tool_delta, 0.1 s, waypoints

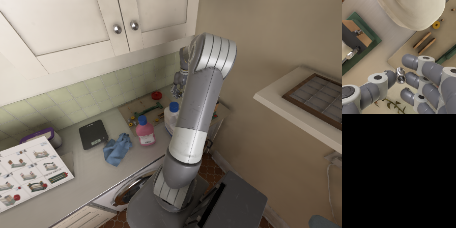R 60 609 706, -11 99 4, -97 -11 21, 12, tips 0 -16 176, 30 12 177, 0 19 179, -30 14 177. Base. Head -49 49. Camera 861, 0 76 65, 100 0 0

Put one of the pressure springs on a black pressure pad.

R515435474501501502488t500508497i500497499m500491497r500497499 B500500501 E501500
